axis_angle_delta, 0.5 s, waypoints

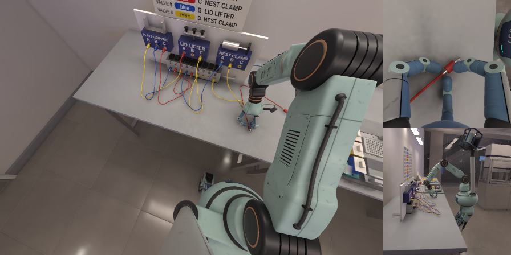R 380 10 8, -51 -24 -83, -74 61 28, 24, tips 0 -20 132, 17 10 133, -17 11 133. Base. Head 18 68. Camera 26 228 661, 35 12 -93, 31 -95 0

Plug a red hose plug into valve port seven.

position: -0.1 0.1 -0.2; rotation: 0.34 0.90 0.26 0.1; gripper: 1.2; thumb: 0.0 0.8 0.1; index: -0.2 -0.1 0.0; middle: 0.7 -0.5 0.0
base: 0.0 0.0 0.0
head: -0.1 0.0
